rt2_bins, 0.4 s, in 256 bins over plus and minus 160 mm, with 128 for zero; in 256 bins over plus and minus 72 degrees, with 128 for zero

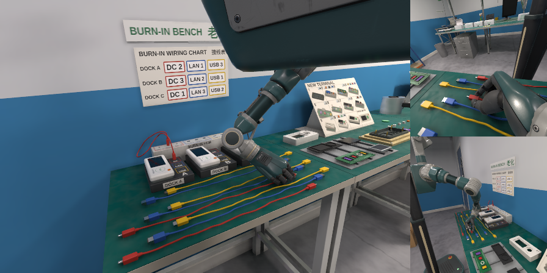R 221 -359 13, -25 -66 -71, -94 35 1, 0, tips 17 36 125, 16 57 127, 6 43 73, -10 40 65, -21 39 59. Base. Camera -6 211 345, 70 -64 -31, -69 -72 -7

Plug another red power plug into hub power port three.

0 133 137 171 131 124 127 255 128 127 128 128 129 129 128 128 126 128 128 126 128 129 126 128 128 128
